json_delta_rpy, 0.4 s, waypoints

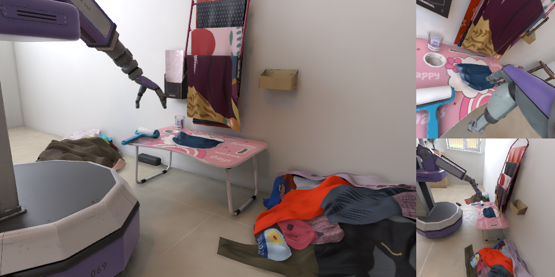R 551 35 430, 0 0 -100, 71 -71 0, 93, tips 15 -10 122, 21 103 119, 4 105 123, -12 105 119, -28 101 98. Camera -378 -853 622, 82 52 -26, 54 -84 3

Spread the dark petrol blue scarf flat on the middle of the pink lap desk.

{"done": true}
